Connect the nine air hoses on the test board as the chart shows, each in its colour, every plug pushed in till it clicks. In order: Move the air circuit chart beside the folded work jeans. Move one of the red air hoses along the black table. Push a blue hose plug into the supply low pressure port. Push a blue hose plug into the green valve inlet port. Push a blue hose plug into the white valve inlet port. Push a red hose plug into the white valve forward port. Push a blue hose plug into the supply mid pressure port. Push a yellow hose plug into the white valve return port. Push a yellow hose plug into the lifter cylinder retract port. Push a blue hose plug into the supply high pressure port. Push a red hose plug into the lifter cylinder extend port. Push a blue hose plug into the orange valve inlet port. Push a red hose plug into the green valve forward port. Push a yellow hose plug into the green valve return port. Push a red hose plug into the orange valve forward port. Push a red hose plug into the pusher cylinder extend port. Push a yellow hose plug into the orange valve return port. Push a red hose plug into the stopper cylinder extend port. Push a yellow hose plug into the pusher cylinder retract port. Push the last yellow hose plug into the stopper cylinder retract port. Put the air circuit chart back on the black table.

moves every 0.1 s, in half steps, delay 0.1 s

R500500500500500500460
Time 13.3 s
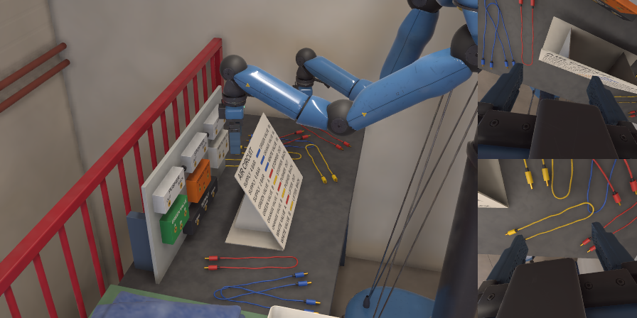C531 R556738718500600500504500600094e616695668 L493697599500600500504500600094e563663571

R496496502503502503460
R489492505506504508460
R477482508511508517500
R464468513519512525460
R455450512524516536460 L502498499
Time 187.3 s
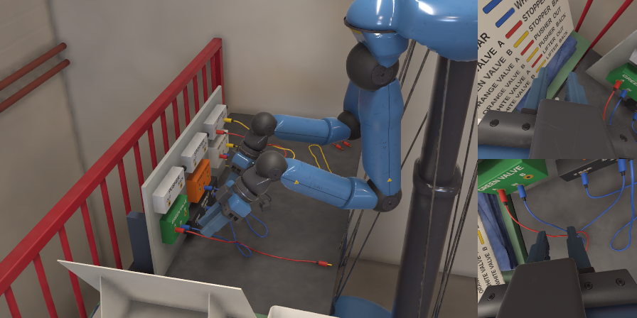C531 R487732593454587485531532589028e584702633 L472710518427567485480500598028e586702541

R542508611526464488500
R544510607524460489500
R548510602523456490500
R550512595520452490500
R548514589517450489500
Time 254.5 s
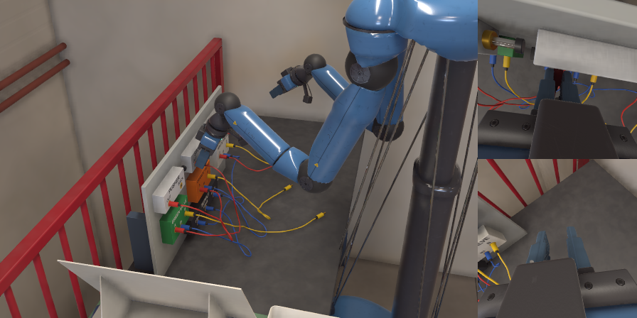C531 R528710713447567552570500571028e611703631 L464720609460591511527500596012e545698557

hold
hold
R501500502500500500478 L503496500501500502516
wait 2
R502498499
L503496500
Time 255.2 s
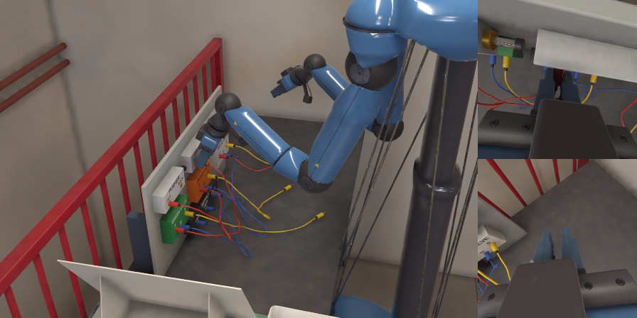C531 R528710713447567552570500571008e611703631 L464720609459591512527500596020e546698557

hold
R499506496497502500500 L503494498
R498516491491506502500 L510484497
R494528482483510501500 L519474488
R487540470473518501500 L527468472501498502500
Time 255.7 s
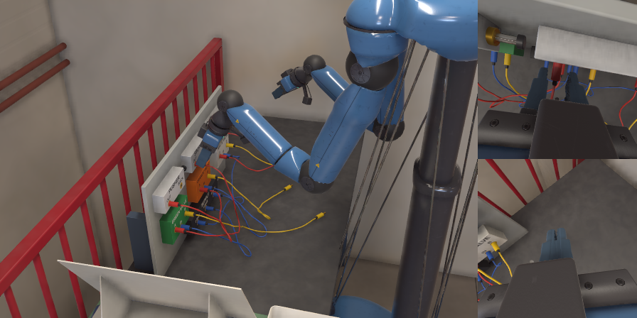C531 R528713711448569550572504569002e612703631 L466717609459591512527500596028e546698557

R486554458464526500500 L516474442502494506500
R487566447459534499500 L488490406504488509500
R492572440456542496500 L470500382506484511500
R495570438458546492500 L467504371505482514500
R500568437461550489500 L472502368504482515500
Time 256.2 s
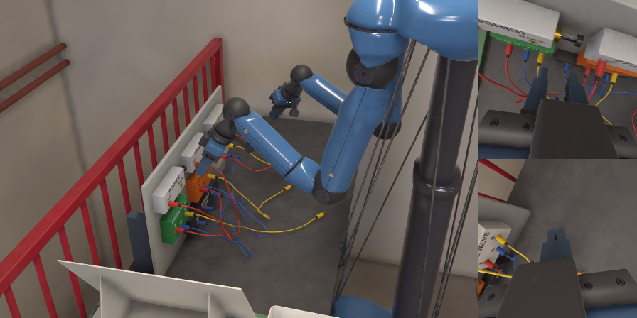C531 R525730698464586536590521538002e610703635 L465713586451587511518498598028e553702548

R504566439467554487500 L478500369502482516500
R509562440475556484500 L489500370501480517500
R515556438481558482500 L500498372499480518500
R520548437488562481500 L510494372499478518500
R525540441495562481500 L518490365496476518500
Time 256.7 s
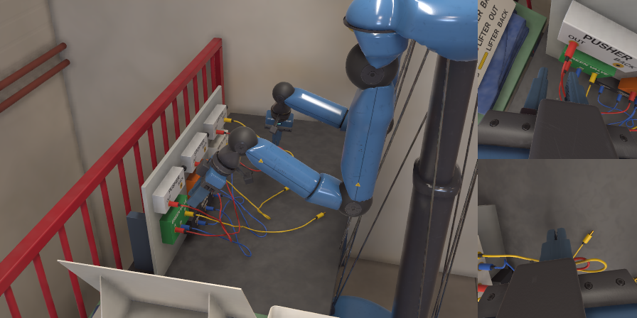C531 R527747681494597526598511482002e605704639 L462713550437578503501497600028e568704538

R527534447501560482500 L524488371495478516500
R527526449507558482500 L531486383495478516500
R526520458511550484500 L532488410495482514500
R523512467513540487500 L523492442494486509500
R517508477511530489500 L514496469496492505500
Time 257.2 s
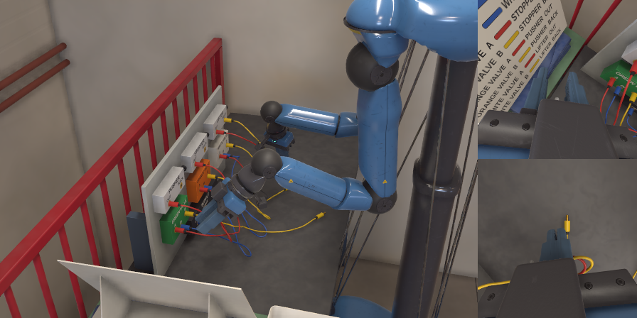C531 R535755668523593527576499436002e600704641 L470710520428568488483499599028e583703540

R509502486508520494500 L506498488
R504500492505512496500 L500500497498498501500
hold
hold
hold
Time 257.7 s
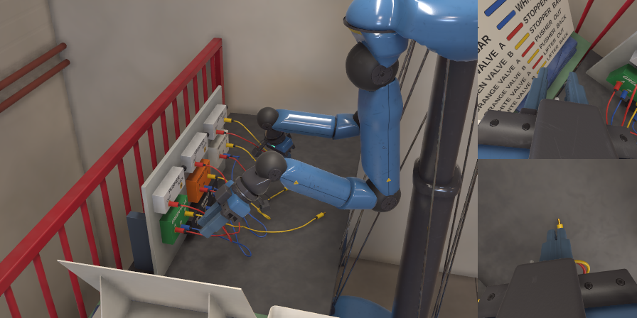C531 R537755665531591529567500426002e598704641 L471710517427567485480500598028e586702541

R501500512
R503506528498498501500
R507520545
R511538554500498500500
R506556538
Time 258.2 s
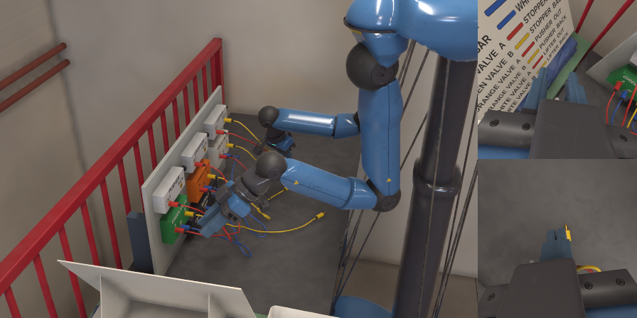C531 R538759672531591528567500426002e598704641 L471710517427567485480500598028e586702541

R501564514
R498552501
R500532497
R500514497
hold
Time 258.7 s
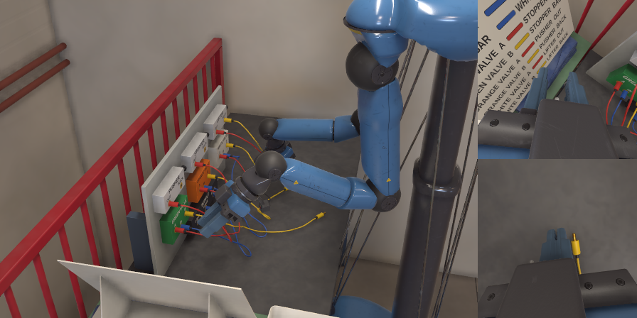C531 R538772675531591528568500427002e597704642 L471710517427567485480500598028e586702541

L500498500
hold
R500502500
R502514499
R502528499 L500500500
R499532498
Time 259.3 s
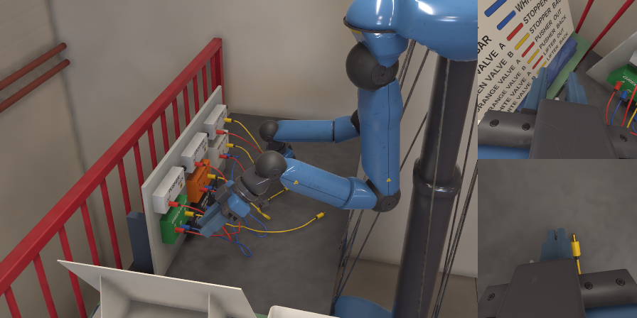C531 R538774675531591528568500427002e597704642 L471710517427567485480500598028e586702541

R498528494
R498518484
R496510475
R495504471
R496500468500500500526
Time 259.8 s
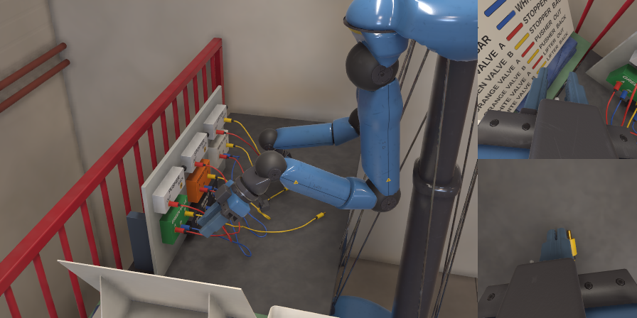C531 R538780671531591528568500427002e595704642 L471710517427567485480500598028e586702541

R496500468
R494500472
R495500484
R498502494
R500504497
